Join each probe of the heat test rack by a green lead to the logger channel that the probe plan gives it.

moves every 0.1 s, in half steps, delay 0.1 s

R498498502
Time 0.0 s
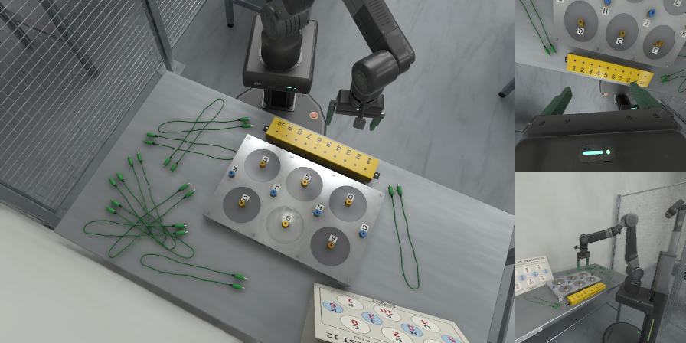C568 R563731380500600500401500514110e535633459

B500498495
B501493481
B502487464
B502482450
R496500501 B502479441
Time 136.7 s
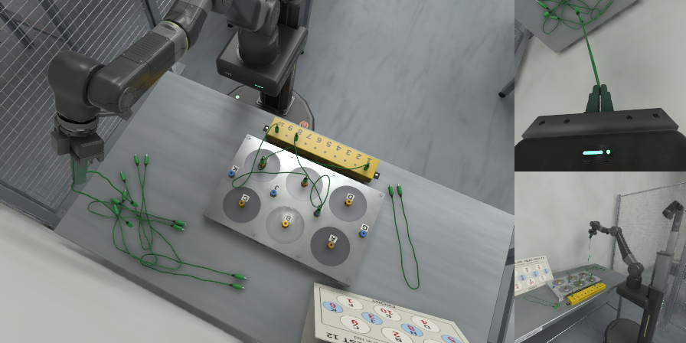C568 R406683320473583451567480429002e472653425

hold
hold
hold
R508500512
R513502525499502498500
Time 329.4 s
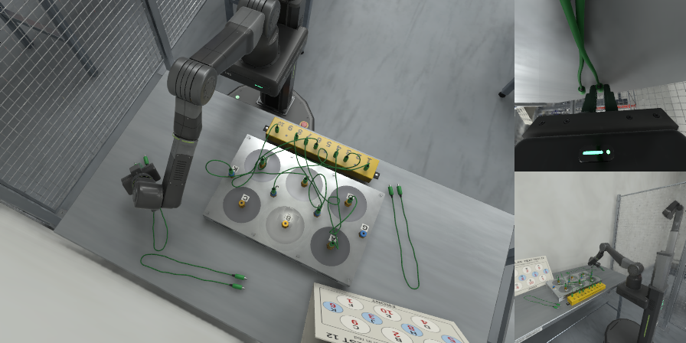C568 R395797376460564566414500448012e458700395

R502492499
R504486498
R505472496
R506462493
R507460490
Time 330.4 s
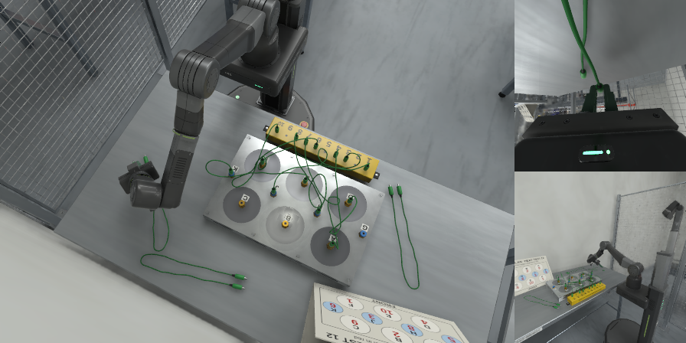C568 R397787374460564566414500448012e460694396

R526454490496494495500
R551452482492490482500
R571464477489488465500
R574476476488486459500
R568486476488486457500
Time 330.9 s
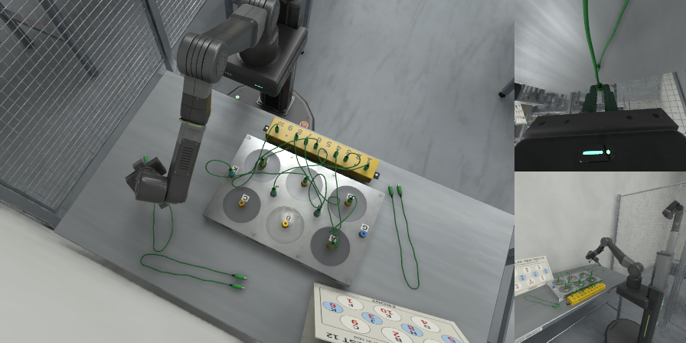C568 R409777369468575558420511441012e466683400

R563492479487486456500
R561494479485486456500
R563496479484484459500
R565494478482484460500
R565494478482484460500
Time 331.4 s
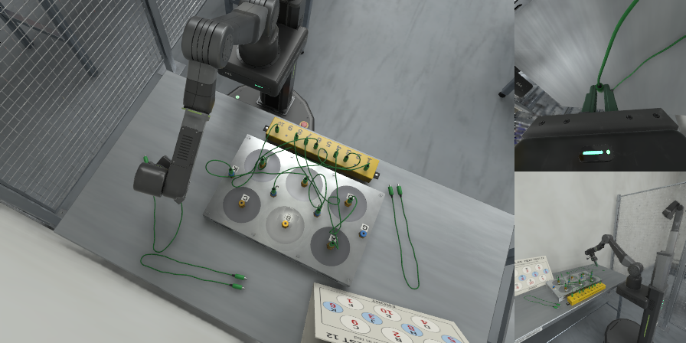C568 R429776362496591541441531426012e471673405

R563494479482482460500
R563496479480482461500
R563496479478484461500
R565494478477484462500
R565496478477482462500
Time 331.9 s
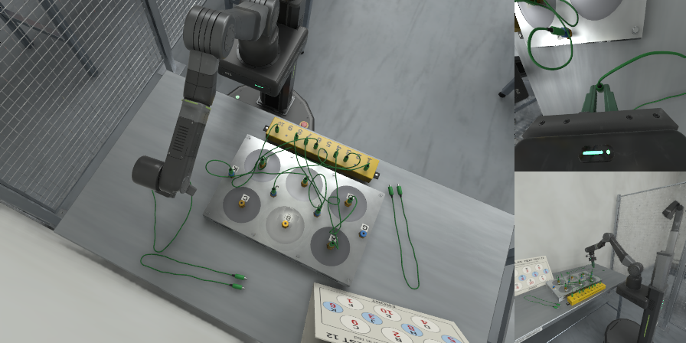C568 R444775355522594527465533412012e472670407

R565496478476482465500
R565496478474484466500
R565496478473486464500
R566496477473486464500
R574498476472484467500
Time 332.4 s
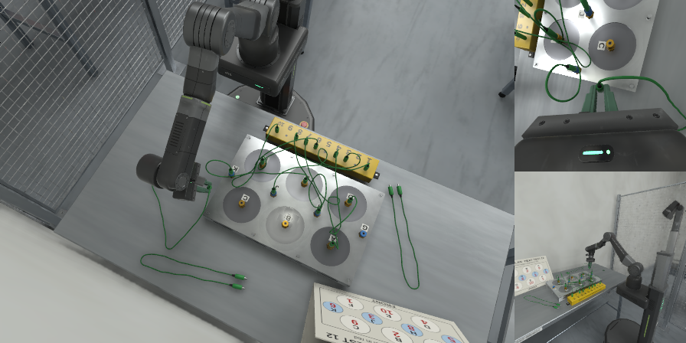C568 R465774348552585508491515402012e472669408

R583500474474484470500
R577504477482486480500
R564508480491488489500
R544508487496490495500
R528506494499494498500
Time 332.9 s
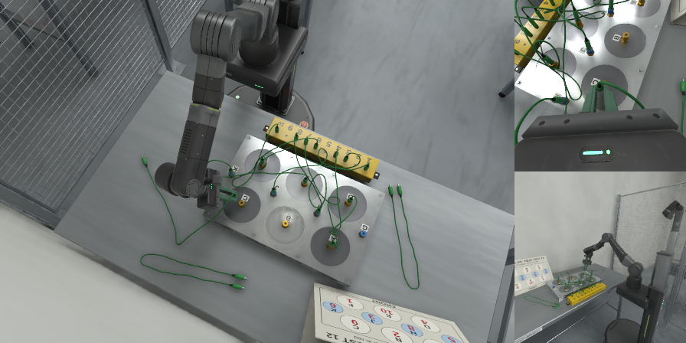C568 R483776341565576504505501400012e476671405

R516504497
R509502500
R503500501
R501498502500498500500
hold
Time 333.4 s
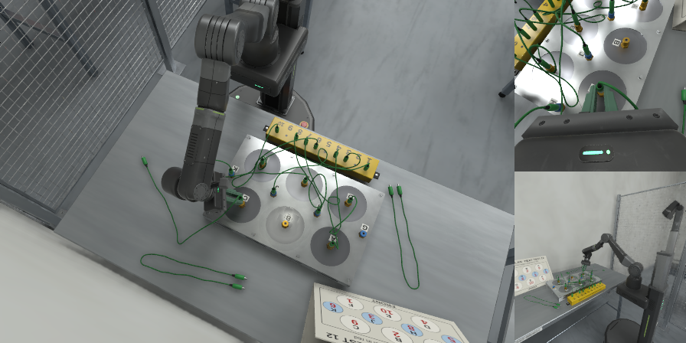C568 R486776340565576505507501400012e478672404

hold
hold
hold
hold
R501506502
R501514502498500501500
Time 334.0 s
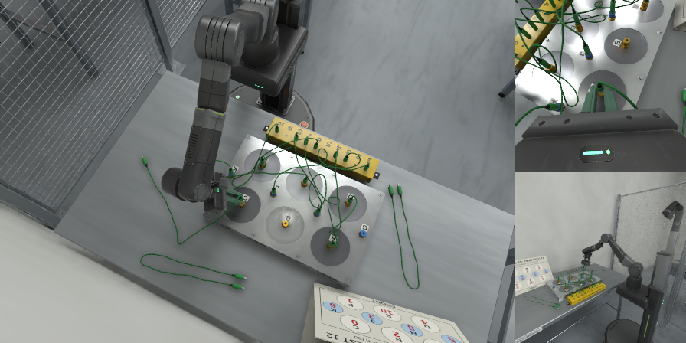C568 R486776340565576506507501400012e478673403

R501512502
R501508502
R501508502
R499508503
R499512503
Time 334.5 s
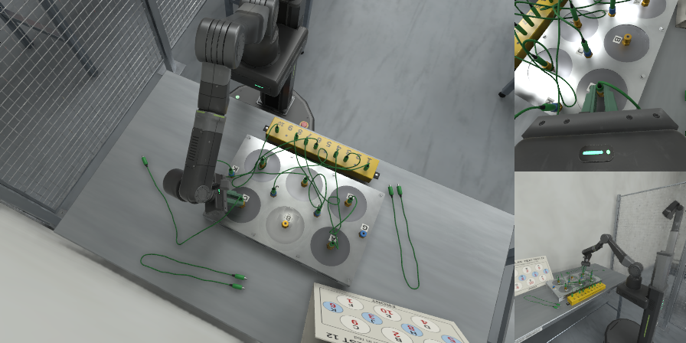C568 R486780340565576505507501400012e478674403

R499516503
R499520503
R499522503
R501520502
R499514503
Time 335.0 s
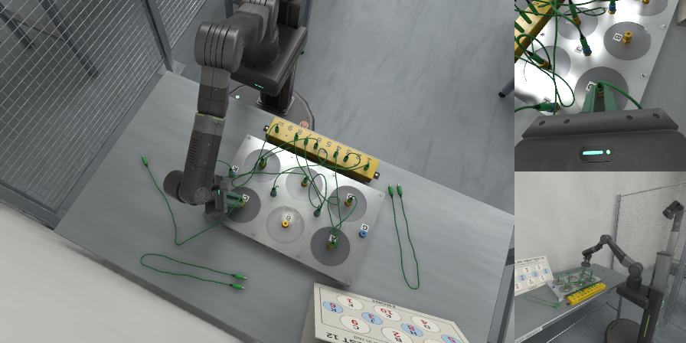C568 R486782340566575505507500400012e477676401

R501506502
R499498503
hold
hold
R499498503499500503513
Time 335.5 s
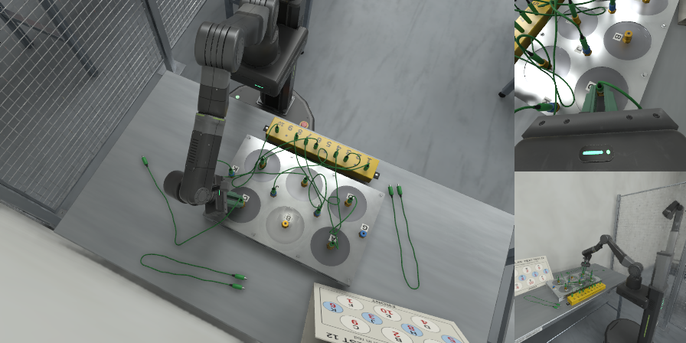C568 R486782340565576505507501400012e477675402

hold
hold
hold
R499494503
R487478501
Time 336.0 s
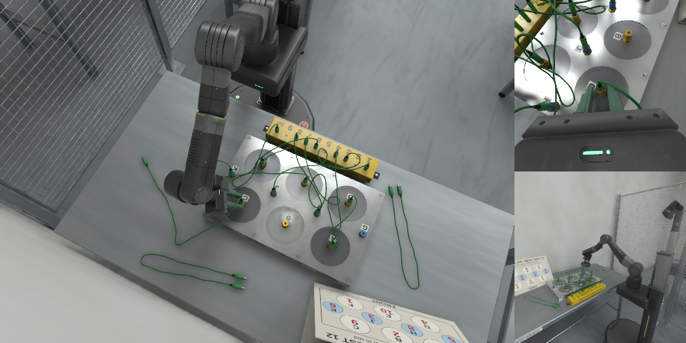C568 R485782340564576505507500400025e477675402

R476458500
R471432500
R471416500
R480422500
R491438500
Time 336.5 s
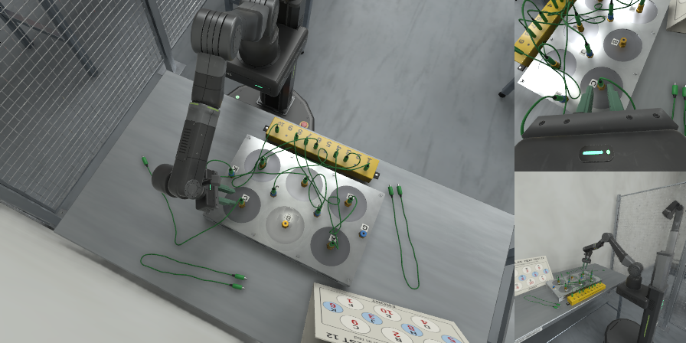C568 R480768340564577505507500400025e476669407

R498456501
R499474503
R499488503
R501496502
R501498502
